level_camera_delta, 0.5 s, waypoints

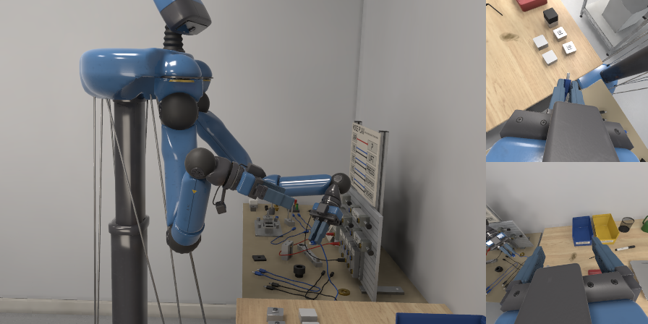R 109 288 1175, 92 37 12, 13 0 -99, 94. L 256 521 1552, -42 75 -51, -77 0 64, 14. Base. Camera 785, 1 17 99, 100 -3 0

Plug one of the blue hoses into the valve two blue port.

R500500500 L494303527471446514486
